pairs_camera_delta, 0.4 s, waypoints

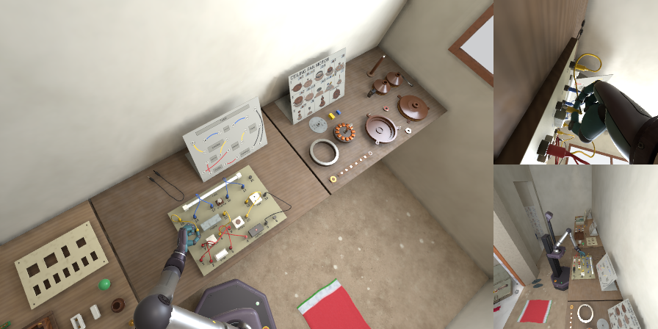R -223 297 1233, 71 -30 63, -52 -83 20, 0, tips 17 34 107, 20 54 109, 7 45 63, -10 43 56, -22 42 50. Base. Camera 1323, 9 -40 -91

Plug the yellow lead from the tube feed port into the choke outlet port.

position x=+0 y=+0 z=+2 rotation rx=+0.0 ry=+0.0 rz=+0.0 grip=-1 thumb thumb_x=+1 thumb_y=+10 thumb_z=-5 index index_x=+1 index_y=-11 index_z=-7 ring ring_x=+0 ring_y=+0 ring_z=+0 little little_x=+0 little_y=+0 little_z=+0
